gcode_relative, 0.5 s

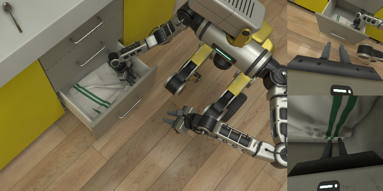R 232 -356 190, -24 49 -84, -89 -45 0, 19. L 398 -12 560, 14 -70 -70, -98 -20 0, 28. Camera 829 137 1765, -33 -22 -92, -68 73 6

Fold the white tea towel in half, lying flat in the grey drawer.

T1 G91 G1 X-0.4 Y-0.7 Z-18.2 A1.3 B0.7 C-2.7 S19.1
